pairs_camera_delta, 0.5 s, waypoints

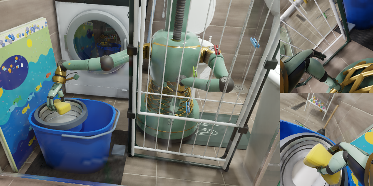R -386 68 1066, 14 90 41, -56 41 -72, 31, tips 12 15 105, 18 59 106, 4 59 105. L 163 120 1187, -8 65 76, 18 -74 65, 81, tips 13 10 103, 18 -89 104, 3 -89 105. Camera 895, 5 -88 -48

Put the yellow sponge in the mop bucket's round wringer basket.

R: position x=+4 y=+88 z=+39 rotation rx=+3.1 ry=+1.9 rz=+0.6 grip=-15 thumb thumb_x=+0 thumb_y=+3 thumb_z=+0 index index_x=+0 index_y=-2 index_z=+0 middle middle_x=+0 middle_y=-2 middle_z=+0 | L: position x=+0 y=+0 z=+0
